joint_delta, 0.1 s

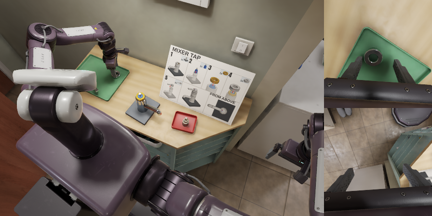R joints 2 118 -4 105 -81 27 106, 379 -482 326, 0 0 -100, 0 100 0, 110. L joints 94 53 -125 72 -60 12 -126, 519 425 72, -1 0 -100, -84 -54 1, 69. Torso joints 851. Base. Camera 12 -248 1052, 39 28 -88, 55 -84 -2

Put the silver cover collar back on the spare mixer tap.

R503503500499497504498500 L472503533464492495500500 T497 B500500500
